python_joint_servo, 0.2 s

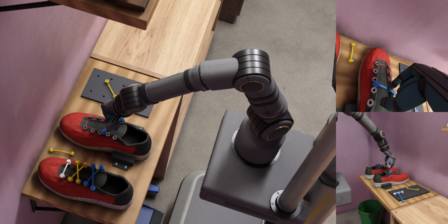R joints -37 19 -20 111 -23 38 70, 475 97 124, -17 12 -98, 80 -56 -20, 7, tips 13 25 105, 13 53 105, 6 37 62. Torso joints 458. Base. Camera 217 901 1515, 7 -54 -84, -95 -30 11
arm.servo_j([-0.643, 0.327, -0.344, 1.940, -0.401, 0.663, 1.227])
arm.gripper.move(0.007)
arm.move_thumb(0.013, 0.025, 0.105)
arm.move_index(0.013, 0.053, 0.105)
arm.move_middle(0.006, 0.037, 0.062)
torso.move(0.458)
base.move(0.000, 0.000, 0.000)

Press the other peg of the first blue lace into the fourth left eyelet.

arm.servo_j([-0.631, 0.325, -0.338, 1.960, -0.436, 0.591, 1.159])
arm.gripper.move(0.008)
arm.move_thumb(0.013, 0.025, 0.104)
arm.move_index(0.013, 0.053, 0.106)
